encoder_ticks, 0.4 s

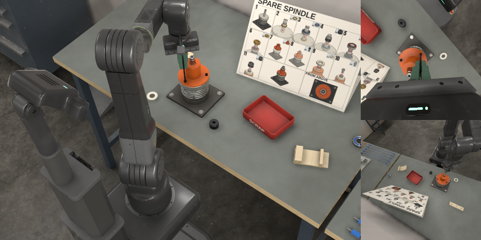R joints -30 13 93 0 75 -18, 422 131 200, -1 -1 -100, -74 67 0, 4. Torso joints 421. Base. Camera -405 -671 1349, 43 45 -78, 64 -77 -9
1710,2199,3105,2047,2898,1845,4,421,0,0,2048

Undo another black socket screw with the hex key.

1720,2196,3108,2052,2892,2457,0,421,0,0,2048
